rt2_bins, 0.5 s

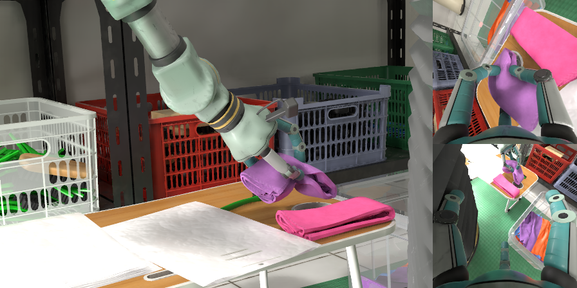R 356 -54 455, 18 87 -46, 91 -32 -25, 142, tips 0 -82 147, 71 41 147, -71 41 147. L 475 329 343, 54 -55 -64, -84 -43 -33, 19, tips 0 17 145, 14 -9 145, -16 -9 145. Camera -608 178 594, 95 24 -19, 24 -97 -5

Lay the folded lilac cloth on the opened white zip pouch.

0 128 128 128 128 128 128 0 128 128 128 128 128 128 128 128 128 120 136 129 129 128 130 248 128 127 128 127 128 128 128 128 128
